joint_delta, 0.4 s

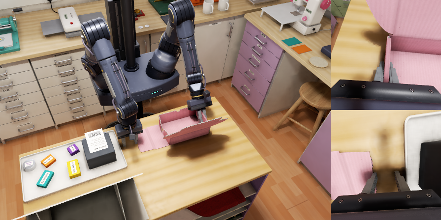R joints -23 41 -22 107 -11 37 17, 446 -172 13, 0 -2 -100, -4 -100 2, 44. L joints -37 44 -45 130 -19 -25 23, 474 193 24, 63 -2 -77, -3 -100 0, 9. Torso joints 506. Base. Camera 1211 -354 1051, -62 29 -73, 40 92 2

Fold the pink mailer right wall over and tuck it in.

R491485506496507519502502 L504525503496514476503499 T499 B500500500
